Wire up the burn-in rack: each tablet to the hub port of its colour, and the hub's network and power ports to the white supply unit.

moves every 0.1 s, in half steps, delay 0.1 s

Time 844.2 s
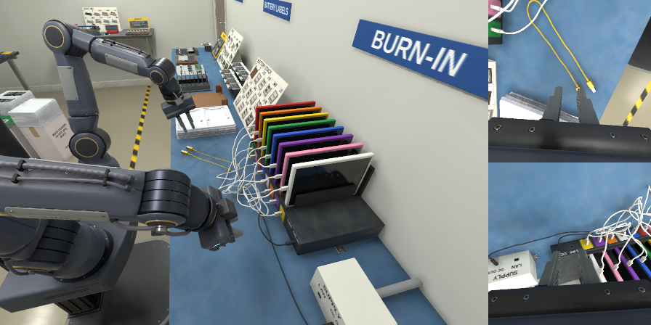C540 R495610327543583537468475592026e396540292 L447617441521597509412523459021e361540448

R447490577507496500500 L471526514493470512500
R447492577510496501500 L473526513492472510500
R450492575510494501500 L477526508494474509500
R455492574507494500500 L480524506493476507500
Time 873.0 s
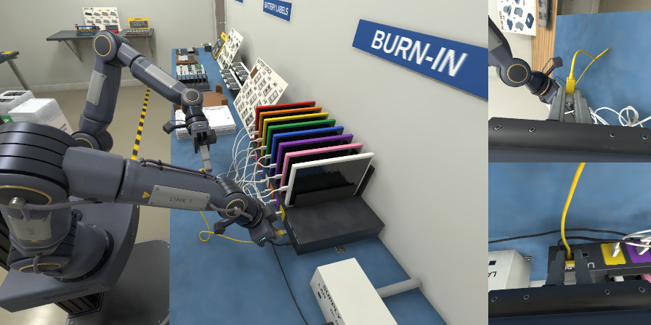C540 R525639338556582514477500597013e430548305 L476607368527550418484587547011e395546447

R498508530
R498506527 L498498501
R500508519
R503510508
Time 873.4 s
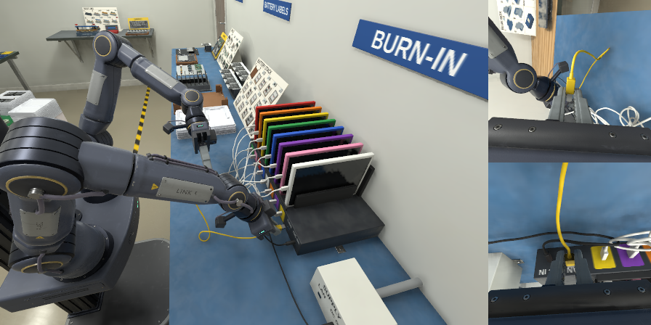C540 R525641343556582514477500597013e432549309 L476607368527550418485587547011e395546447

R503512505
R503514505
R503514505
R502512503
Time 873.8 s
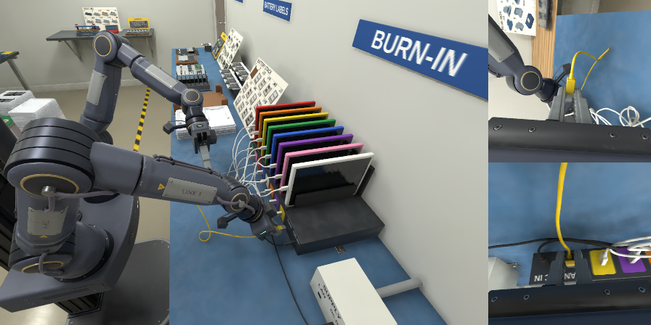C540 R526644345556582514477500597013e434550311 L476607367527550418484587547011e395546447

R501508502
R500506500
R500502500
hold
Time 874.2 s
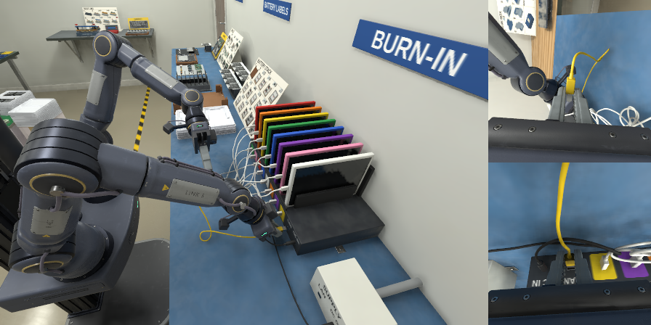C540 R527646345556582514477500597013e436551312 L476607368527550418484587547011e395546447

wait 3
R500498500498500501500
hold
R500498500
R502496499
